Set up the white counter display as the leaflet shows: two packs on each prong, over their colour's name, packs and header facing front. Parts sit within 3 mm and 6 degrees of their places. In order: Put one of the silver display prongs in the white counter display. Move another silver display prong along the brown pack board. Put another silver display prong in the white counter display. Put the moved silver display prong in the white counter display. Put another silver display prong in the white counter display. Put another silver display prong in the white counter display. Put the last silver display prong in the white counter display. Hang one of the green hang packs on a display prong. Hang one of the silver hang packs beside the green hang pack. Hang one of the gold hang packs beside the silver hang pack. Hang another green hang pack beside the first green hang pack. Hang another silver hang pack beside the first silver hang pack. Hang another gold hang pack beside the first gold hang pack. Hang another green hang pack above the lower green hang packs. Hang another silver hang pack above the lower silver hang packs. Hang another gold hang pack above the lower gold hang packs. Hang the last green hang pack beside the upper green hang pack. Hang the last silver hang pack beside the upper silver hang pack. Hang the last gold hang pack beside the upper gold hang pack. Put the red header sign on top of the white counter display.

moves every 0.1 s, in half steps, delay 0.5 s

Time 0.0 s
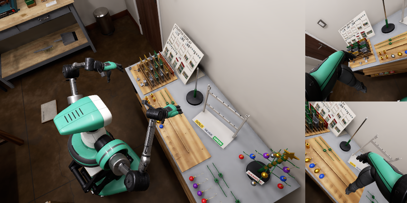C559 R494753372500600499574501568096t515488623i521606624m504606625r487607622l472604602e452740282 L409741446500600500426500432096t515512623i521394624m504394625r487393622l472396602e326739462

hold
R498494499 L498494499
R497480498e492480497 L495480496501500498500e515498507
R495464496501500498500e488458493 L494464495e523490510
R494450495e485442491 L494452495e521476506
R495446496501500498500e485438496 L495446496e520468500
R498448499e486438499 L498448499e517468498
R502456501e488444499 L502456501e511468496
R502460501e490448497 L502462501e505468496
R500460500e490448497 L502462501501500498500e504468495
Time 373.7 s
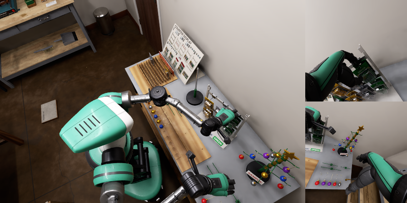C559 R537718276499600500599501512096t515488623i521606624m504606625r487607622l472604602e443695231 L577753359535590527430544445044t515483624i524424626m507424625r490460566l479461560e481732392

L505506506501500499500
L507504507
L505502506
L504500504
L503498503
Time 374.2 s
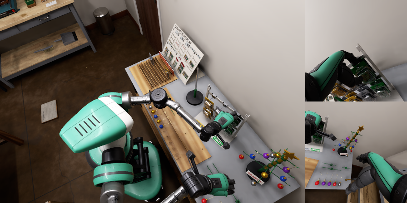C559 R537718276499600500599501512096t515488623i521606624m504606625r487607622l472604602e443695231 L577756358540586533433552447044t515483624i524424626m507424625r490460566l479461560e481734392

L503498503
hold
hold
hold
L499498499
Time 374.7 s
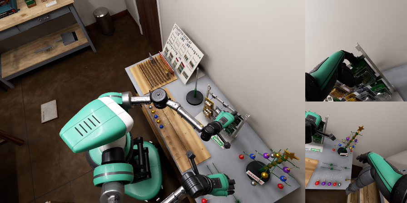C559 R537718276499600500599501512096t515488623i521606624m504606625r487607622l472604602e443695231 L579756360541585533433552447044t515483624i524424626m507424625r490460566l479461560e481735391

L494494497
L490488493
L485484490
L477488481
L472496479
L479504484
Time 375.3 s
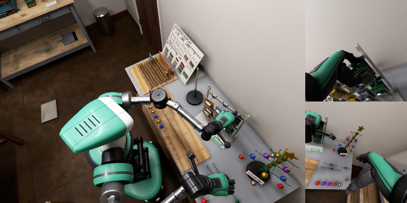C559 R537718276499600500599501512096t515488623i521606624m504606625r487607622l472604602e443695231 L579756360541585533433552447044t515483624i524424626m507424625r490460566l479461560e481734391

L492510494
L500512500
L504510504e500496500
L505506506
L505500506
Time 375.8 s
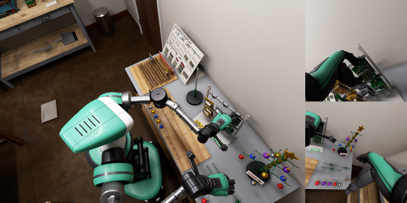C559 R537718276499600500599501512096t515488623i521606624m504606625r487607622l472604602e443695231 L573754355541585533433553447044t515483624i524424626m507424625r490460566l479461560e481734392

L504500504
L504500504
L503500503
hold
L501498501
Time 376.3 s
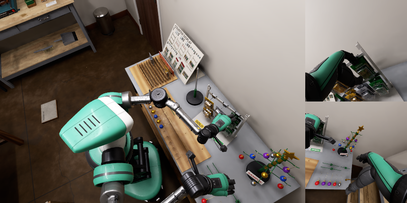C559 R537718276500600500599501512096t515488623i521606624m504606625r487607622l472604602e443695231 L574756356541585533433552447044t515483624i524424626m507424625r490460566l479461560e481734392

L500498500
L497496497
L495494494
L489488491
L483482488
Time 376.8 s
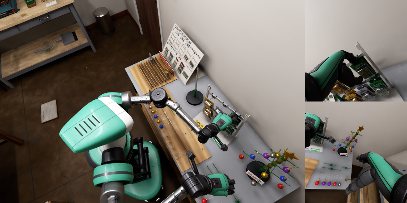C559 R537718276499600500599501512096t515488623i521606624m504606625r487607622l472604602e443695231 L575756357541585533433552447044t515483624i524424626m507424625r490460566l479461560e481734392

L488486493
hold
hold
hold
hold
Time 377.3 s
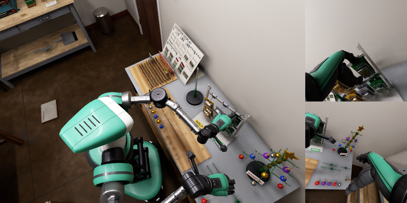C559 R537718276499600500599501512096t515488623i521606624m504606625r487607622l472604602e443695231 L573754355541585533433552447044t515483624i524424626m507424625r490460566l479461560e481733392

L492494497t500498500i500504499m500502500
L480490497t500492500i500509499m500508500
L464488509499502501500t500488500i500512500m500512500
L448488524497502503500t500489500m500511500
L436494552497502503500t500495500m500505500
L431502573497502503500t500498500i500502500m500502500e481502606
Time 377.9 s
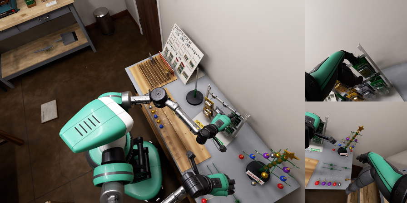C559 R537718276499600500599501512096t515488623i521606624m504606625r487607622l472604602e443695231 L572753354541585533433552447043t515483624i524425625m507424625r490460566l479461560e481732392

L432508586496502504500t500498500e471504609
L433512590497502506500i499503499m499502499l500500499e463508606
L435514591497502506500t499500500i499500500m499500500l500500499e454512603
L438514591497502506500t500499500i500501500m500501500e446512597
L439512593497504506500t500494498i500503499m500503499r500500498l500500499
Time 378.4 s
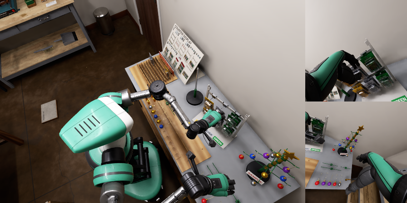C559 R537718276499600500599501512096t515488623i521606624m504606625r487607622l472604602e443695231 L558751364541586530432551447019t515471624i524437625m507437625r490460566l479461560e479732411

L439516593497504506500t500499500i500501500m501500500r501500500l500500501
L439518593496502504500i500498501m500499501r500500501
L442516593496502504500i500497501m500498501r500500501
L443518594497504506500e396508573
L445518593496504507500e386504566
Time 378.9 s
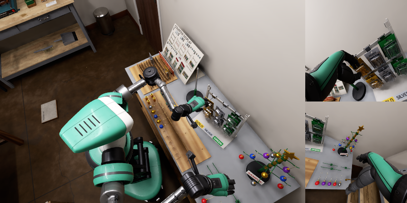C559 R537718276499600500599501512096t515488623i521606624m504606625r487607622l472604602e443694231 L540755391538589526428546448012t515467623i523440625m506439624r490460565l478461559e466735439

L445516593494504505500e379506553
L445516593496504504500e371504541
L445518593496504504500
L445516593496504504500
L445518593496504504500
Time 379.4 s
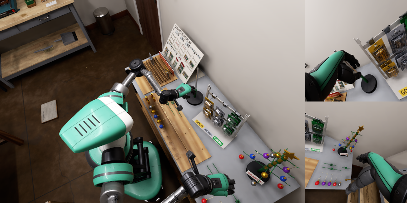C559 R537718276499600500599501512096t515488623i521606624m504606625r487607622l472604602e443695231 L524760416536591520424541449016t515469624i523437626m506437625r490460566l478461560e439739460

L447518593496504504500
L447518593493504504500e387502479
L446518594493504504500
L446518594496504504500
L447518593496504504500
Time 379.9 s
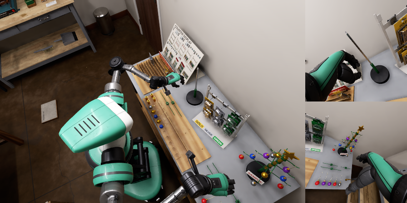C559 R537718276499600500599501512096t515488623i521606624m504606625r487607622l472604602e443694231 L511765440533593516421537451016t515469624i523437626m506437625r490460566l478461560e403739467

L447518593496504504500
L446518594496504504500
L446518594494502503500e457500475
L447518593496502501500e471504481
L447518593497504503500e478500485
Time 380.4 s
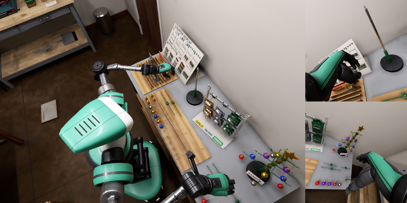C559 R537718276500600500599501512096t515488623i521606624m504606625r487607622l472604602e443695231 L496770465530595510418531452016t515469624i523437626m506437625r490460566l478461560e376739460

L446520594497504506500e492504494
L446520594496504504500e494512497
L447520593497504503500e501518501
L447520593497504503500
L447520593497504503500
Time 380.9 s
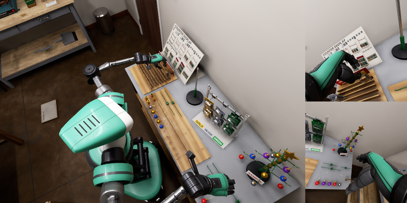C559 R537718276500600500599501512096t515488623i521606624m504606625r487607622l472604602e443695231 L482775491527596505415526454016t515469624i523437626m506437625r490460566l478461560e366738453

L445520593498504504500
L446522592498504504500
L450522588497502503500
L455524578
L463524562500502503500
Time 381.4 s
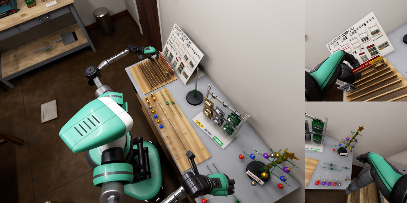C559 R537718276500600500599501512096t515488623i521606624m504606625r487607622l472604602e443695231 L467781517524597500413522456016t515469624i523437626m506437625r490460566l478461560e368742455

L472524549500502503500
L483520529
L491516514
L497508506
hold
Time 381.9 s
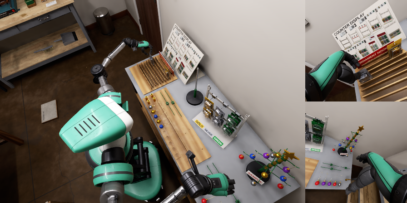C559 R537718276500600500599500512096t515488623i521606624m504606625r487607622l472604602e443695231 L454787538522598497411519458016t515469624i523437626m506437625r490460566l478461560e378745460

L500500500499500501500
hold
hold
L507502502
L513506505
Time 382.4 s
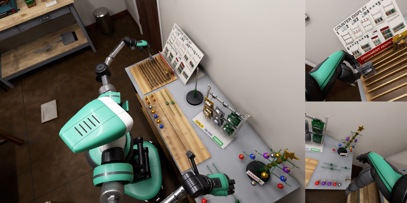C559 R537718276500600500599500512096t515488623i521606624m504606625r487607622l472604602e443695231 L452791543521598497411518458016t515469624i523437626m506437625r490460566l478461560e382746462

L515514508
L517518509
L514520506
L506522503
L501522501
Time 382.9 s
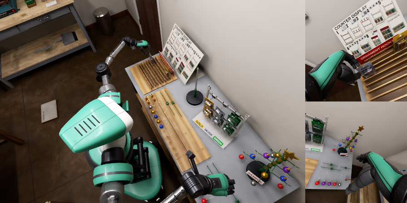C559 R537718276500600500599500512096t515488623i521606624m504606625r487607622l472604602e443695231 L453792543521598496411517458016t515469624i523437626m506437625r490460566l478461560e384746463

L501518501
L500510500
L500504500
hold
hold
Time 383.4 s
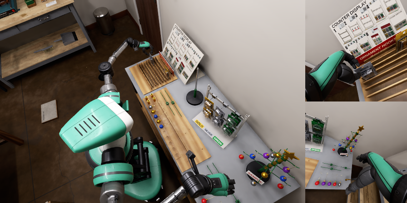C559 R537718276500600500599501512096t515488623i521606624m504606625r487607622l472604602e443695231 L456797545521598496411517458016t515469624i523437626m506437625r490460566l478461560e388746464

hold
Lt500496500i500506500m500505500
hold
Lt500496501i500506500m500505500
L499500499t500496501i500506500m500505500
Lt500496500i500506500m500505500
Lt500494500i500505500m500505500
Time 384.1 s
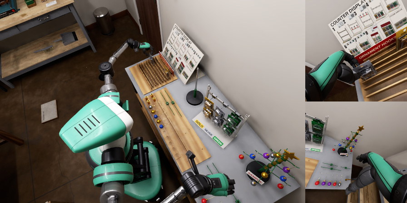C559 R537718276500600500599501512096t515488623i521606624m504606625r487607622l472604602e443695231 L456799545521598496411517458015t515468624i523438626m506438625r490460566l478461560e388747464

Lt500497499i500503499m500501499
Lt500494498i499504498m500502498r500500499l501500499
Lt501490496i498506497m499504497r500500497l501500497
Lt502485494i498507496m499505497
Li499506497r500500497l501500497
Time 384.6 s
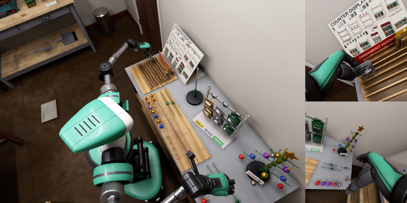C559 R537718276499600500599501512096t515488623i521606624m504606625r487607622l472604602e443695231 L456799545521598496411517458000t515461625i524447627m506447626r490460566l478461560e388747464

Lt501487495m500504498r500500497l501500497
Li498508497m500505498
Lt501489496r500500497l500500498
Ll500500498
Lr500499497l500500498
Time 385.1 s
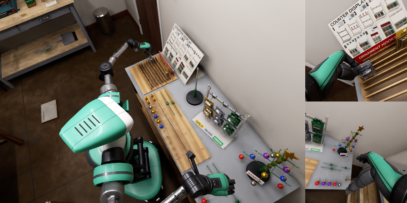C559 R537718276499600500599501512096t515488623i521606624m504606625r487607622l472604602e443695231 L456799544520598496411517458000t515459624i524448626m506447624r490460563l479461557e388747464

L499496501
Lr500499498l500499499
hold
hold
L499496499r499499499l500499499
L499492499
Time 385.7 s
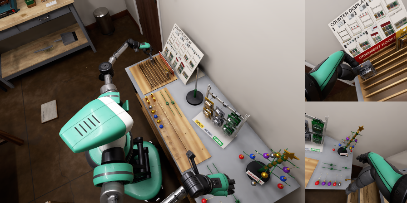C559 R537718276499600500599501512096t515488623i521606624m504606625r487607622l472604602e443695231 L456799545520598496411517458000t515459624i524448626m506447624r490459558l479461553e388747464

L499490499
L500488500r500499499l500499499
L500484500
L501482499
L500478500
L500470500
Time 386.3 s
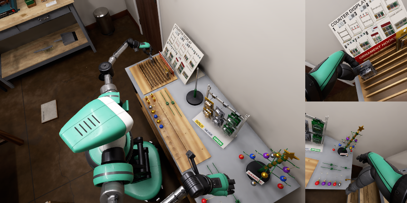C559 R537718276499600500599501512096t515488623i521606624m504606625r487607622l472604602e443695231 L456798545520598496411517458000t515459624i524448626m506447624r490458557l478459551e388746464

L499458499
L500448497
L506440489
L514438474
L526444448
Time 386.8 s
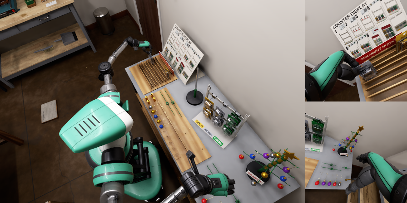C559 R537718276499600500599501512096t515488623i521606624m504606625r487607622l472604602e443695231 L456792545521598496411517458000t515459624i524448626m506447624r490457556l478458551e387745464

L538454426e455502482
L545464411501500499500e453502479
L548472405e460500480
L548478403499498499500e468496483
L551482403499496499500e476494487
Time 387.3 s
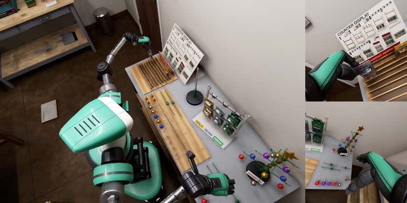C559 R537718276499600500599501512096t515488623i521606624m504606625r487607622l472604602e443695231 L459777539521598496411517458000t515459624i524448626m506447624r490457556l478458551e382743462

L550484401500498497500
L550484401500498497500t500489496m500506497r500499500
L550484401500496497500
L550486401499496496500e501492501
L550488401499496496500e512498507
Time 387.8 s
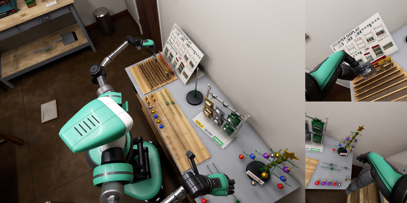C559 R537718276499600500599501512096t515488623i521606624m504606625r487607622l472604602e443695231 L471770516522598498412518457000t515459624i524448626m506447624r490457556l478458551e372743457

L551488403500498497500
L551490403500498497500
L550490401500496497500
L550488401502496496500
L551488403502496496500
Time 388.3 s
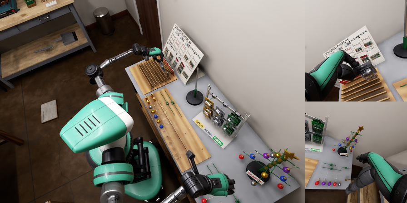C559 R537718276500600500599500512096t515488623i521606624m504606625r487607622l472604602e443694231 L484766489525597499414522454000t515459624i524448626m507448624r490457556l478458551e371740457

L551490403502496496500
L551490403502494496500
L551490403
L551490403500496497500
L553490404502496496500
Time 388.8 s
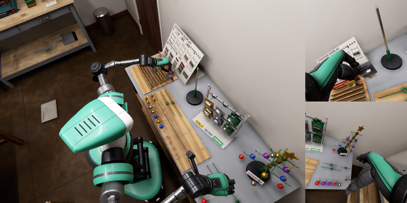C559 R537718276499600500599501512096t515488623i521606624m504606625r487607622l472604602e443695231 L498763462528596502416525451000t515460624i524448626m507448624r490457556l478458551e382738462

L553490404502496496500e626502497
L553490404502494496500
L555490404
L557492406503496497500
L557490406502496496500
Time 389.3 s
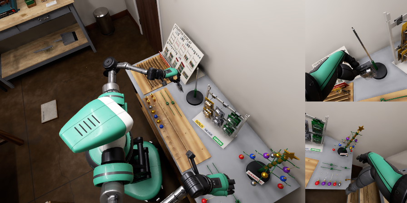C559 R537718276500600500599500512096t515488623i521606624m504606625r487607622l472604602e443695231 L512761435531595504419528448000t515460624i524448626m507448624r490457556l478458551e409739467

L560490406502496496500e610490438
L561492407502496496500e601488430
L564492410502496496500e592488422
L566494413502498496500
L568492423502498496500
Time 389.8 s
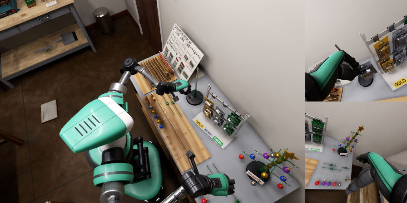C559 R537718276500600500599500512096t515488623i521606624m504606625r487607622l472604602e443695231 L529758406534594507423532445000t515460624i524448626m507448624r490457556l478458551e444739458

L567494437500498497500
L563494462500498497500t501489496i499506497m499507496
L554496485500498497500
L540498501e509494483
L522498509
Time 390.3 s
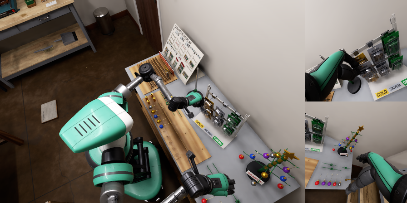C559 R537718276500600500599500512096t515488623i521606624m504606625r487607622l472604602e443694231 L545756384536593509426535443000t515460624i524448626m507448624r490457556l478458551e467736437

L510498507
L501498504500500497500
hold
hold
hold
